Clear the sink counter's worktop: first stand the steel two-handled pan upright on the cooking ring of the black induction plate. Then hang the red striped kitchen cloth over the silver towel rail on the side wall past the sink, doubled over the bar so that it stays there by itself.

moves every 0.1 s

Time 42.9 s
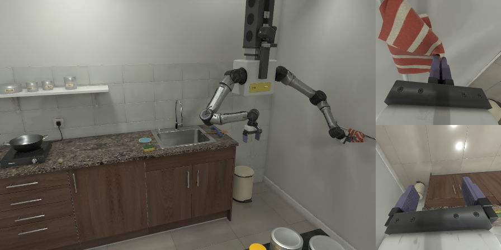C518 R614658657500600500409500458094e541626692 L828683723583547528455588485002e775607769

hold
hold
hold
hold
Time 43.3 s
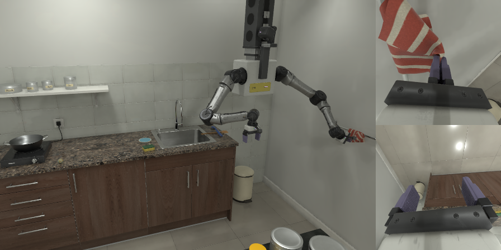C518 R614658657500600500409500458094e541626692 L828683723583547528455588485002e775607769

hold
hold
L500500500500500500535
hold
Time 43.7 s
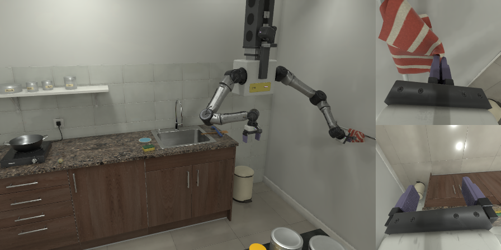C518 R614658657500600500409500458094e541626692 L828683723583547528455588485002e775607769

hold
hold
hold
hold
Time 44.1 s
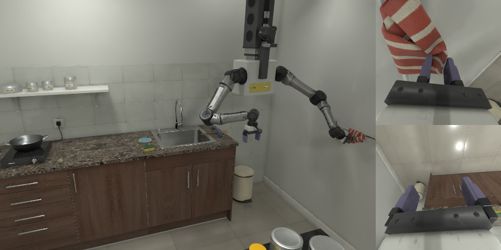C518 R614658657500600500409500458094e541626692 L828683723583547528455588485033e775607769

hold
hold
L499500499500500500505
L492499497
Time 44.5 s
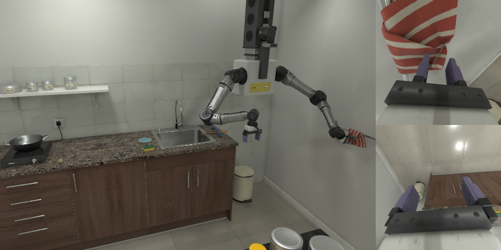C518 R614658657500600500409500458094e541626692 L828683723583547528455588485037e775607769

L483499494500500500514
L473499491
L464498487500500500521
L457497485
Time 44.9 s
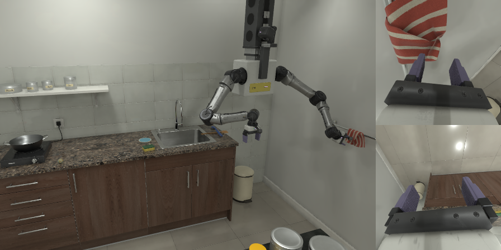C518 R614658657500600500409500458094e541626692 L817682719583547528455588485060e774608768

L453497484500500500512e494505489
L456497485e494505487
L462497486501500500504
L471498490
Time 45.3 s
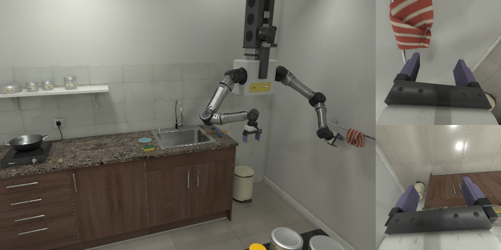C518 R614658657500600500409500458094e541626692 L798681713583547528455588485075e772610764

L480499493
L491500497
hold
hold
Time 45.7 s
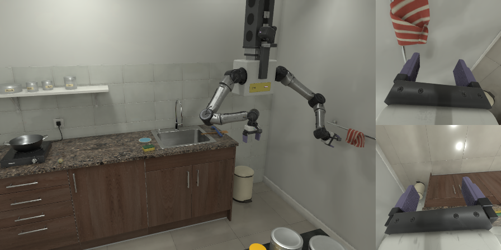C518 R614658656500600500409500458094e541626692 L792681711583547528455588485075e770612762

hold
hold
hold
L500499500
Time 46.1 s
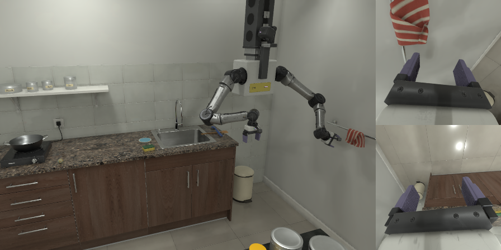C518 R614658656500600500409500458094e541626692 L792681711583547528455588485075e770612762

hold
hold
hold
hold
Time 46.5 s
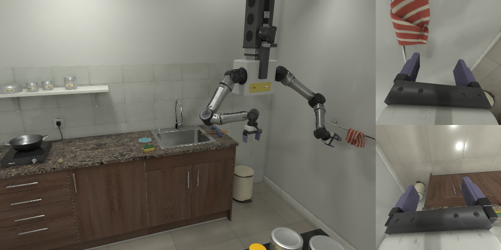C518 R614658657500600500409500458094e541626692 L792681711583547529455588485075e770611762

hold
hold
hold
hold
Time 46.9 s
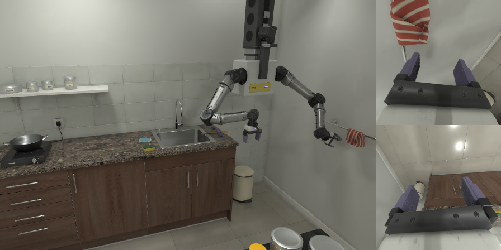C518 R614658657500600500409500458094e541626692 L792681711583547528455588485075e770611762

done
